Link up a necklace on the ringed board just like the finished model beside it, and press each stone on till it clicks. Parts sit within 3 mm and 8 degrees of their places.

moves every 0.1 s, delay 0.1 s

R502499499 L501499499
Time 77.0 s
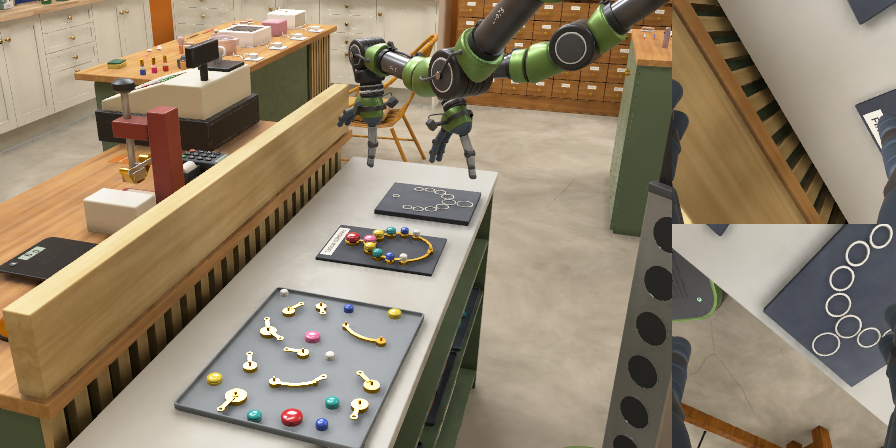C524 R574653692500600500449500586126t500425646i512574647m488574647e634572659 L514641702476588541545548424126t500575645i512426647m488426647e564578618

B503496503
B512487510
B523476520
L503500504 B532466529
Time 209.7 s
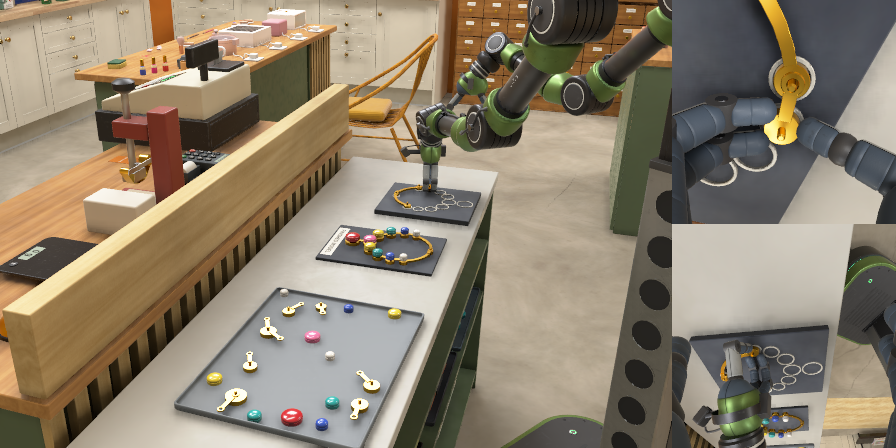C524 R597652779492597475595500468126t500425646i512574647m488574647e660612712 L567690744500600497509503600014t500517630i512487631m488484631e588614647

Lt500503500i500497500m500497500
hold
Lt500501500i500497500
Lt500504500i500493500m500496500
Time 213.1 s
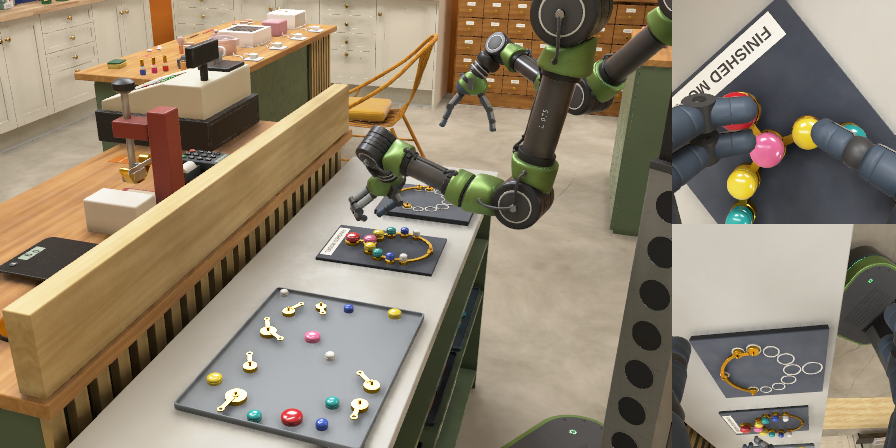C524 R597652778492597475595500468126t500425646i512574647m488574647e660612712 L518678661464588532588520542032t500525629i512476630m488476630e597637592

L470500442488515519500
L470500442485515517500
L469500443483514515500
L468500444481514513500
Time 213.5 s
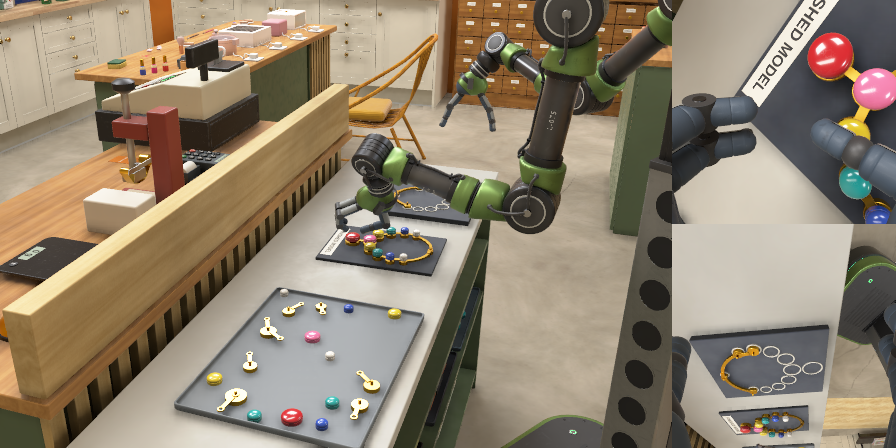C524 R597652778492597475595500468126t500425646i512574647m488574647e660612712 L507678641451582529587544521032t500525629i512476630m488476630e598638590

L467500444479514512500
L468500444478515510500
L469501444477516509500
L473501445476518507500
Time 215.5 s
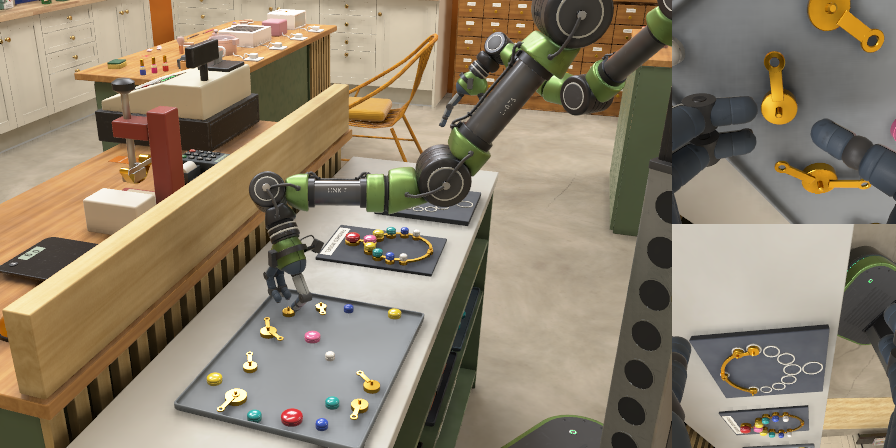C524 R597652778492597475595500468126t500425646i512574647m488574647e660612712 L477688576500600500557500418032t500525629i512476630m488476630e553622588

hold
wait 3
L502499501
hold
L502499501
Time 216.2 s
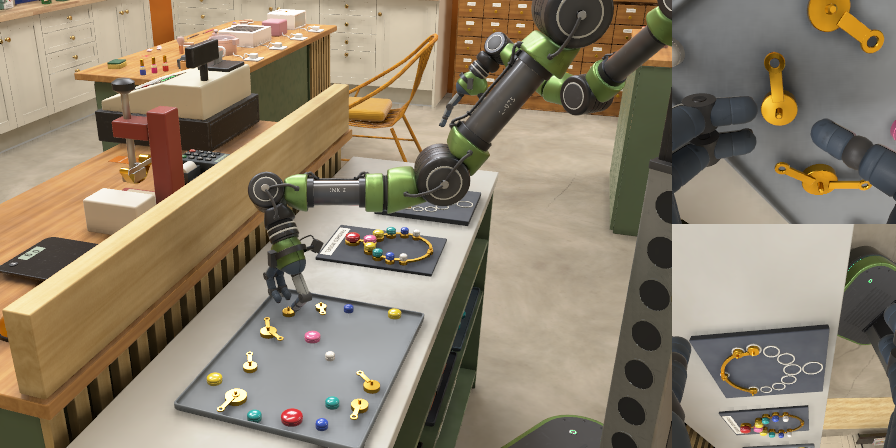C524 R597652778492597475595500468126t500425646i512574647m488574647e660612712 L477688576500600500557500418032t500525629i512476630m488476630e553622588

hold
hold
L501500500501501500500
L501502500500502500500
L501504500500503500500
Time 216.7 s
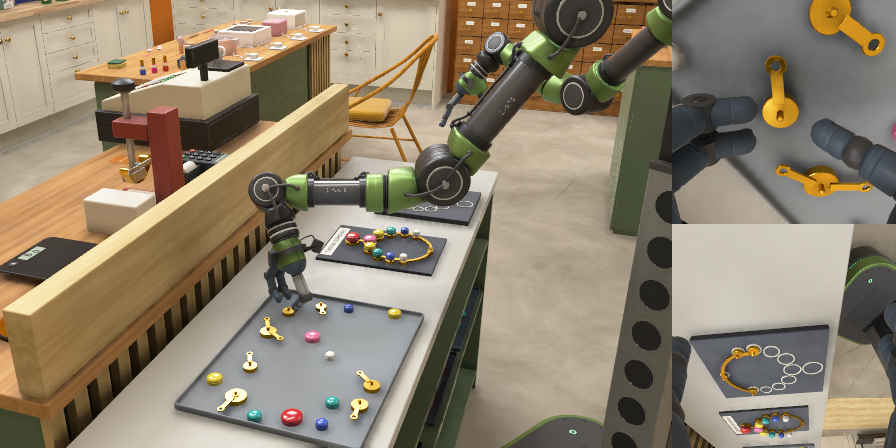C524 R597652778492597475595500468126t500425646i512574647m488574647e660612712 L477689576500600500556500417032t500525629i512476630m488476630e553622588

L501505500500503500500
L501505500
L501505500
L501505500
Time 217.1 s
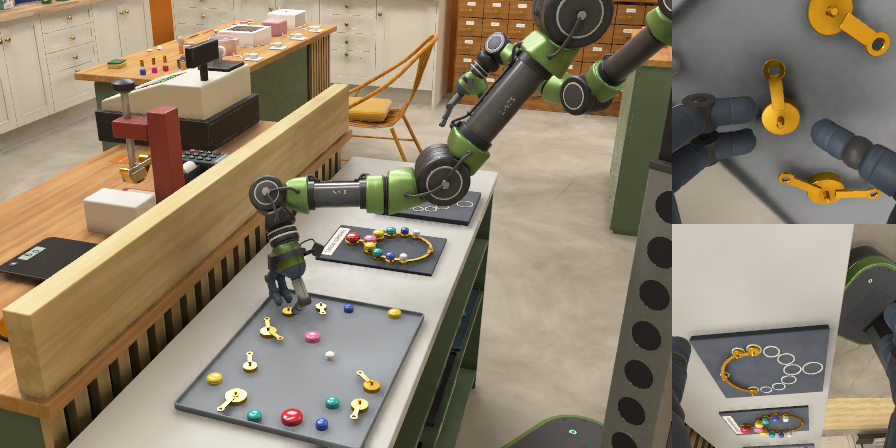C524 R597652778492597475595500468126t500425646i512574647m488574647e660612712 L477691576500600500554500416032t500525629i512476630m488476630e553622588

L501505500
L501504500
L501503500
hold
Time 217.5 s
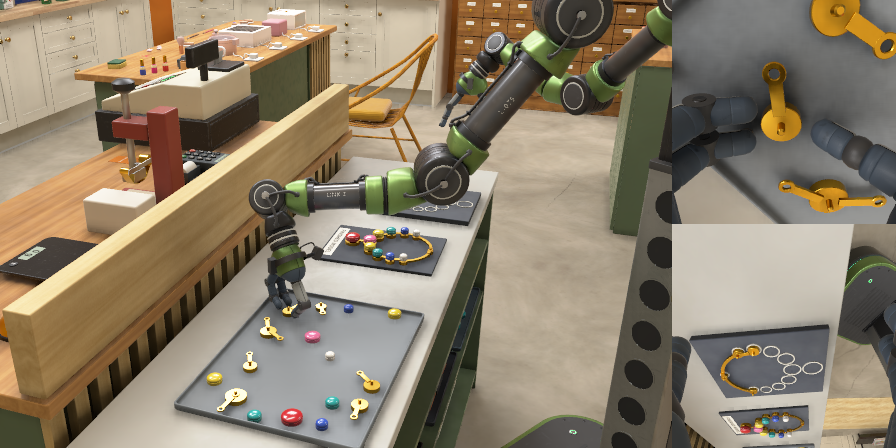C524 R597652778492597475595500468126t500425646i512574647m488574647e660612712 L477693576500600500554500416032t500525629i512476630m488476630e552621588

L502501500
L502501500
hold
L501501500
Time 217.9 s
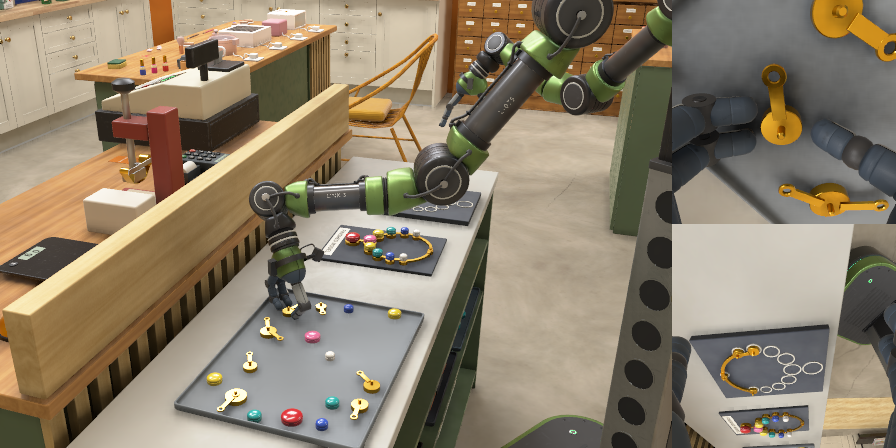C524 R597652778492597475595500468126t500425646i512574647m488574647e660612712 L477694576500600500554500416032t500525629i512476630m488476630e552621588

hold
L501500499
L501501499
hold
L501499500t500501501
hold
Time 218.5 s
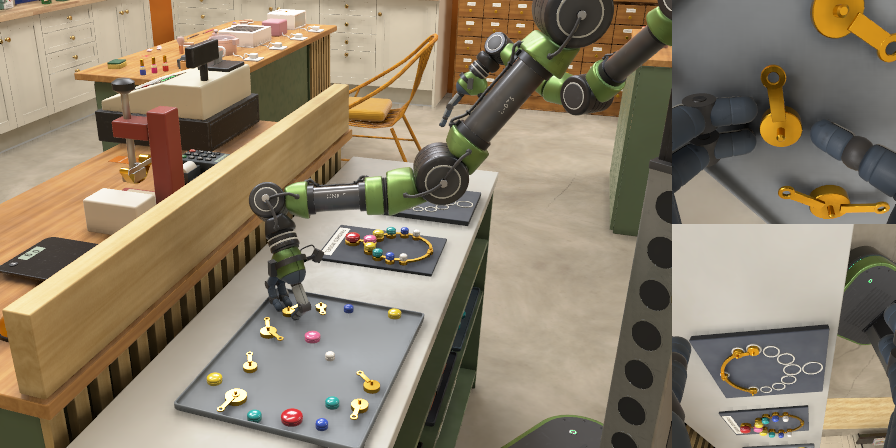C524 R597652778492597475595500468126t500425646i512574647m488574647e660612712 L477694576500600500554500416032t500525629i512476630m488476630e552621588

hold
Lt500501501
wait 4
Lt500500501i500501500
Lt500495500i500505500m500505500
hold
Lt500495500i500505500
Lt500495500i500505500m500505500
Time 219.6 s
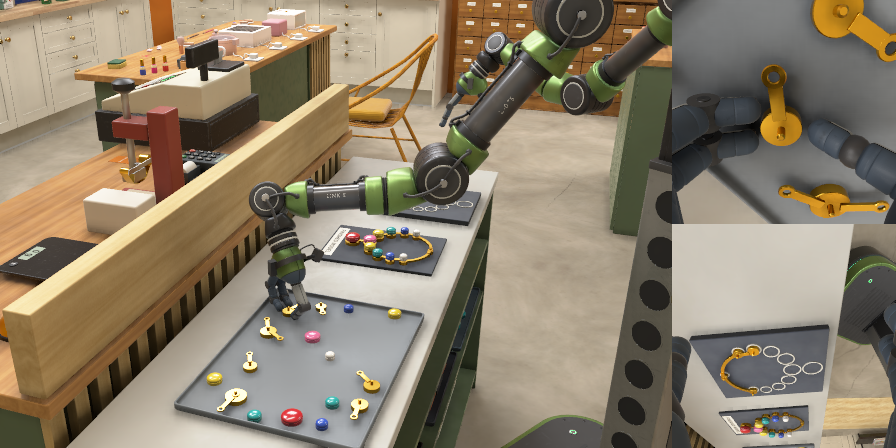C524 R597652778492597475595500468126t500425646i512574647m488574647e660612712 L477694576500600500554500416025t500521629i512480630m488479630e552621588

Lt500495500i500505500m500505500
Lt500495500i500505500
Lt500499500i500501500m500501500
Lt500498498i500501499m500501499
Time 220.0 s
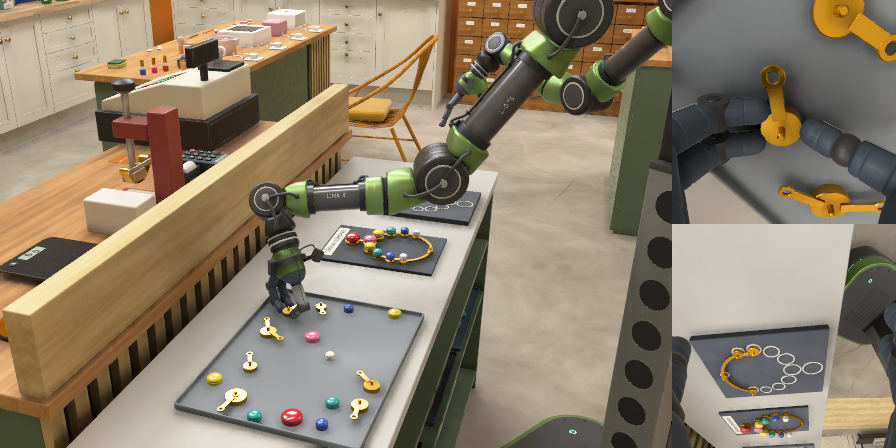C524 R597652778492597475595500468126t500425646i512574647m488574647e660612712 L477694576500600500554500416018t500518630i512483631m488482631e552621588

Lt500497497i500502498m500502498
Lt500496498i500503498m500503498
L502500500i500503499
Lm500503499
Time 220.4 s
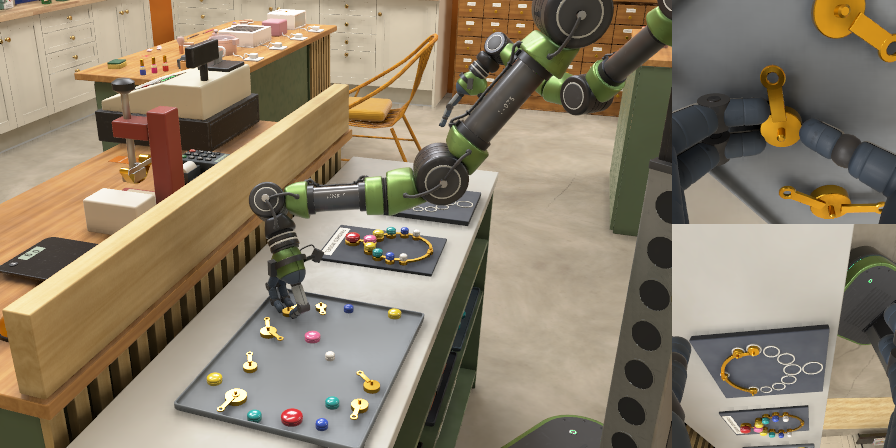C524 R597652778492597475595500468126t500425646i512574647m488574647e660612712 L477694576500600500554500416018t500518629i512483630m488482630e552621588

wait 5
L501499500
L501497500
L501494500
L501492500
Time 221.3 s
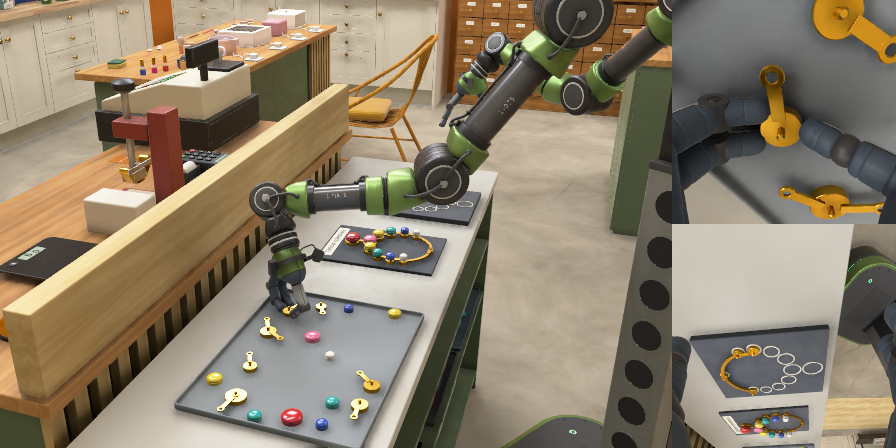C524 R597652778492597475595500468126t500425646i512574647m488574647e660612712 L477693576500600500554500416018t500518629i512483631m488482630e552621588

L501490500
L501489500
L501489500
L501490500
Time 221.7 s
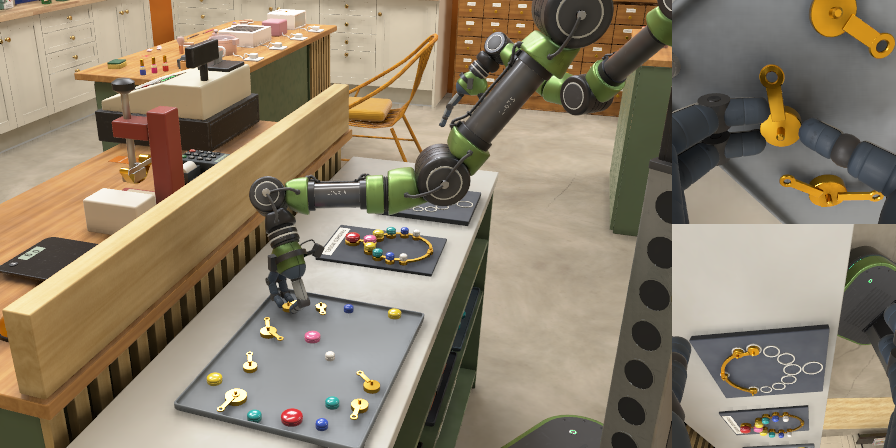C524 R597652778492597475595500468126t500425646i512574647m488574647e660612712 L477690576500600500554500416018t500518629i512483631m488482630e553622588

L500491500
L500493500
hold
hold
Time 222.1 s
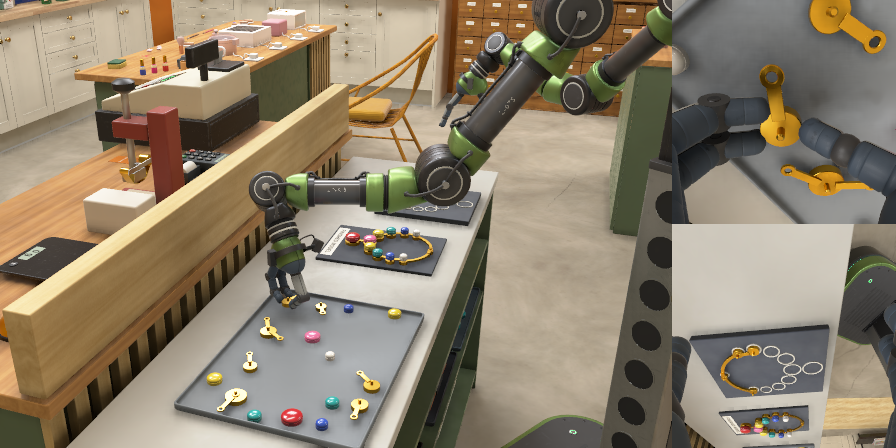C524 R597652778492597475595500468126t500425646i512574647m488574647e660612712 L476688576500600500554500416018t500518629i512483631m488482630e553622588

hold
L502498500
L502498502
L503496506500501502500
L503495511500501505500
L505493519500502509500
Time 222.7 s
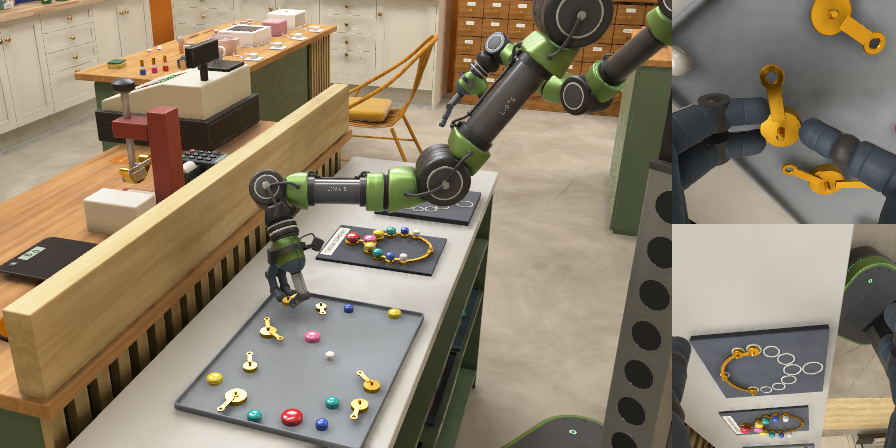C524 R597652778492597475595500468126t500425646i512574647m488574647e660612712 L477687578498600500553501415018t500518629i512483631m488482630e555623589

L507491527500502511500
L509488534500502513500
L511487540501502514500
L513489543503501515500
